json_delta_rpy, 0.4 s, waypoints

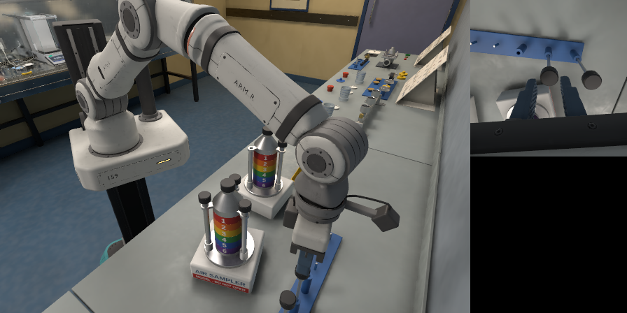R 710 202 207, -1 0 -100, 59 -81 -1, 29. Base. Camera 896 -47 613, -72 42 -56, 51 86 0

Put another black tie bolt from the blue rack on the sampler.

{"arm": {"position": {"x": -0.2, "y": -1.5, "z": -29.1}, "rotation": {"roll": 0.6, "pitch": 0.0, "yaw": 0.7}, "grip": 0.32}, "base": {"forward": 0.2, "left": 0.0, "turn_left": 0.0}}
